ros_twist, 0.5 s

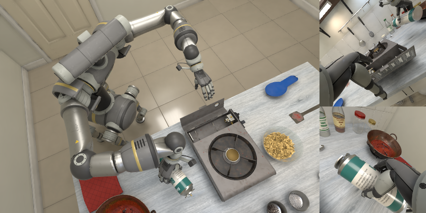R 731 -330 152, 28 6 -96, -45 -87 -18, 59, tips 13 5 105, 18 77 105, 3 77 105, -11 76 102, -23 75 91. L 737 79 155, 19 -27 -94, -70 64 -32, 81, tips 13 11 103, 18 -88 105, 3 -89 106, -11 -90 102, -24 -88 86. Camera 794 -409 957, -26 39 -88, 93 35 -11

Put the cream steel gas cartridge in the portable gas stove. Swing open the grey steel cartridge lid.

right_twist: {linear: {x: 0.036, y: 0.132, z: 0.029}, angular: {x: -0.22, y: -0.01, z: 0.62}}
right_gripper: {position: 0.044}
right_thumb: {thumb_x: 0.000, thumb_y: 0.000, thumb_z: 0.000}
right_index: {index_x: 0.000, index_y: 0.000, index_z: 0.000}
right_middle: {middle_x: 0.000, middle_y: 0.000, middle_z: 0.000}
right_ring: {ring_x: 0.000, ring_y: 0.000, ring_z: 0.000}
right_little: {little_x: 0.000, little_y: 0.000, little_z: 0.000}
left_twist: {linear: {x: 0.129, y: 0.155, z: 0.048}, angular: {x: 0.00, y: 0.00, z: 0.34}}
left_gripper: {position: 0.081}
left_thumb: {thumb_x: 0.000, thumb_y: 0.000, thumb_z: 0.000}
left_index: {index_x: 0.000, index_y: 0.000, index_z: 0.000}
left_middle: {middle_x: 0.000, middle_y: 0.000, middle_z: 0.000}
left_ring: {ring_x: 0.000, ring_y: 0.000, ring_z: 0.000}
left_little: {little_x: 0.000, little_y: 0.000, little_z: 0.000}
